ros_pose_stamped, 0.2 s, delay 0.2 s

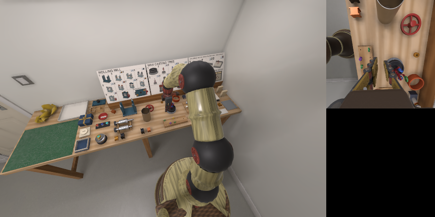R 608 -45 133, 0 -1 -100, 100 -2 0, 19. Camera 50 168 890, 59 -19 -79, -30 -95 0
pose: {position: {x: 0.6080, y: -0.0449, z: 0.1329}, orientation: {x: 0.715, y: 0.699, z: 0.000, w: 0.003}}
gripper: {position: 0.0195}

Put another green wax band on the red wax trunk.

pose: {position: {x: 0.5610, y: -0.0092, z: 0.0921}, orientation: {x: 0.716, y: 0.698, z: -0.001, w: 0.000}}
